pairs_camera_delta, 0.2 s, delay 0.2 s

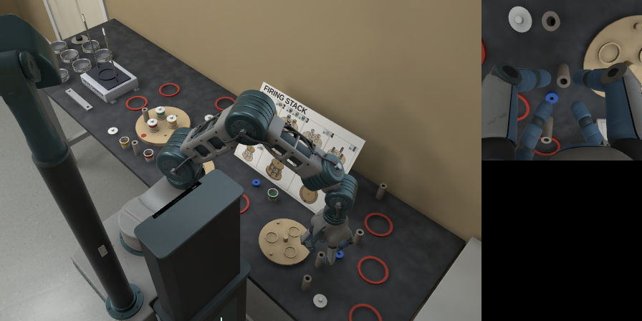R 242 252 1179, 0 67 74, -1 -74 67, 46, tips 0 -33 157, 33 0 157, 0 32 157, -32 0 157. Base. Camera 1907, 0 -67 -74

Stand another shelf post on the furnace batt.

position x=-4 y=+33 z=+42 rotation rx=+0.0 ry=+0.1 rz=-0.1 grip=+1 thumb thumb_x=+0 thumb_y=-1 thumb_z=+0 index index_x=+0 index_y=+0 index_z=+0 middle middle_x=+0 middle_y=+1 middle_z=+0 ring ring_x=+0 ring_y=+0 ring_z=+0 | base forward=+0 left=+0 turn_left=+0.0
